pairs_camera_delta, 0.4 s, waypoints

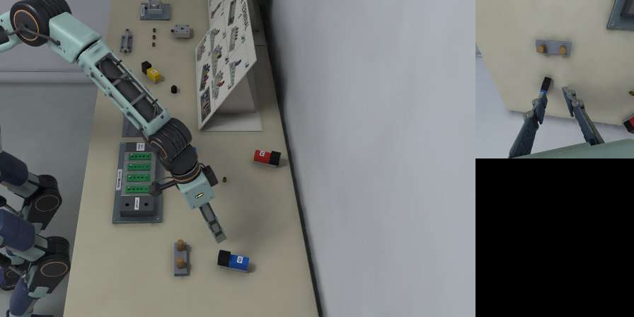R -53 161 1312, 30 71 63, -37 -53 77, 40. Camera 1157, 7 -70 -71

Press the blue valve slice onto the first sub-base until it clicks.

position x=+33 y=+20 z=-18 rotation rx=+7.1 ry=+19.4 rz=+15.6
